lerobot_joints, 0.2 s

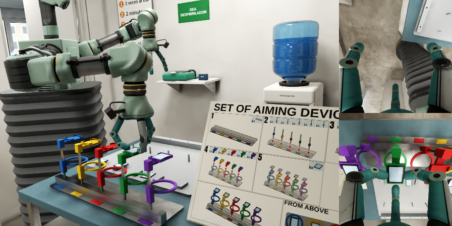R joints 68 81 -65 83 -136 117 31, 397 -608 145, -4 -4 -100, -36 93 -2, 33, tips 0 -26 133, 23 14 133, -19 11 131. L joints 110 23 -89 102 -109 116 -49, 447 64 307, 0 0 -100, 0 -100 0, 142, tips 0 82 147, 71 -41 147, -71 -41 147. Torso joints 426. Base. Camera 455 -1375 407, 4 98 -21, 100 -6 -6
{"right_j1.pos": 68.3, "right_j2.pos": 80.5, "right_j3.pos": -65.0, "right_j4.pos": 82.7, "right_j5.pos": -135.6, "right_j6.pos": 117.4, "right_j7.pos": 30.5, "right_grip.pos": 24, "right_thumb_x.pos": 0.0, "right_thumb_y.pos": -25.9, "right_thumb_z.pos": 133.4, "right_index_x.pos": 22.7, "right_index_y.pos": 13.8, "right_index_z.pos": 133.4, "right_middle_x.pos": -18.7, "right_middle_y.pos": 11.1, "right_middle_z.pos": 131.1, "left_j1.pos": 110.4, "left_j2.pos": 23.2, "left_j3.pos": -89.2, "left_j4.pos": 101.8, "left_j5.pos": -108.7, "left_j6.pos": 116.1, "left_j7.pos": -49.1, "left_grip.pos": 100, "left_thumb_x.pos": 0.0, "left_thumb_y.pos": 82.0, "left_thumb_z.pos": 146.6, "left_index_x.pos": 71.1, "left_index_y.pos": -41.0, "left_index_z.pos": 146.5, "left_middle_x.pos": -71.1, "left_middle_y.pos": -41.0, "left_middle_z.pos": 146.5, "t1.pos": 426.4, "forward.pos": 0.0, "left.pos": 0.0, "turn_left.pos": 0.0}

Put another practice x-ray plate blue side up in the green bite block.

{"right_j1.pos": 68.2, "right_j2.pos": 80.4, "right_j3.pos": -64.9, "right_j4.pos": 82.4, "right_j5.pos": -135.5, "right_j6.pos": 117.3, "right_j7.pos": 30.7, "right_grip.pos": 26, "right_thumb_x.pos": 0.0, "right_thumb_y.pos": -27.9, "right_thumb_z.pos": 133.4, "right_index_x.pos": 24.7, "right_index_y.pos": 14.8, "right_index_z.pos": 133.4, "right_middle_x.pos": -20.7, "right_middle_y.pos": 12.1, "right_middle_z.pos": 131.1, "left_j1.pos": 110.3, "left_j2.pos": 23.1, "left_j3.pos": -89.3, "left_j4.pos": 101.7, "left_j5.pos": -108.7, "left_j6.pos": 116.1, "left_j7.pos": -49.2, "left_grip.pos": 100, "left_thumb_x.pos": 0.0, "left_thumb_y.pos": 82.0, "left_thumb_z.pos": 146.6, "left_index_x.pos": 71.1, "left_index_y.pos": -41.1, "left_index_z.pos": 146.5, "left_middle_x.pos": -71.1, "left_middle_y.pos": -41.0, "left_middle_z.pos": 146.5, "t1.pos": 426.4, "forward.pos": 0.0, "left.pos": 0.0, "turn_left.pos": 0.0}
